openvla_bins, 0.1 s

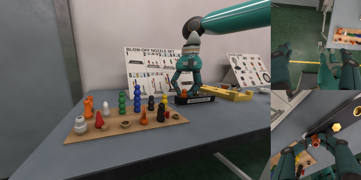R 207 9 382, 0 97 26, 95 8 -31, 17, tips 0 -19 145, 12 14 146, -12 17 146. L -335 -221 140, 0 97 26, 96 -7 26, 126, tips 0 75 145, 12 -74 147, -12 -74 147. Base. Head -16 15. Camera 161, 0 -97 -26

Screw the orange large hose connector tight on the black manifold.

128 128 127 128 124 127 10 128 122 130 128 133 130 128 133 130 128 128 128 128 128 128 255 128 128 128 128 128 128 128 128 128 128 128 128 128 128
